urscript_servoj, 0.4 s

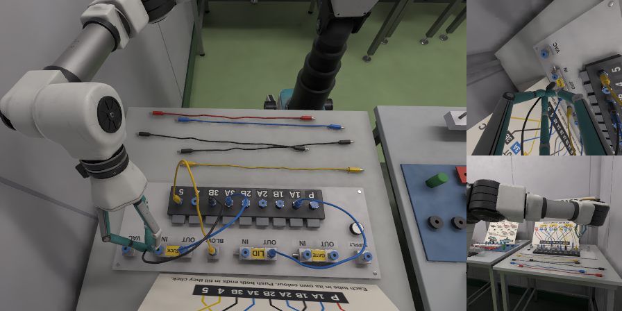R joints 75 67 -56 62 -99 73 50, 702 -560 130, 46 3 -89, -46 86 -21, 0, tips 0 -3 200, 2 5 200, -5 5 201. Torso joints 305. Base. Camera 762 -381 654, -43 0 -90, 3 100 -1
servoj([1.3050, 1.1684, -0.9809, 1.0823, -1.7193, 1.2758, 0.8808])
rq_move(255)
set_thumb([0.000, -0.003, 0.200])
set_index([0.002, 0.005, 0.200])
set_middle([-0.005, 0.005, 0.201])
set_torso([0.305])
set_base([0.000, 0.000, 0.0000])

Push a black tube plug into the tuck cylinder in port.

servoj([1.1818, 1.2714, -0.9665, 1.2392, -1.6903, 1.0678, 0.9308])
rq_move(241)
set_thumb([0.000, 0.009, 0.195])
set_index([-0.011, -0.006, 0.193])
set_middle([0.010, -0.005, 0.194])
set_base([0.000, 0.000, -0.0002])
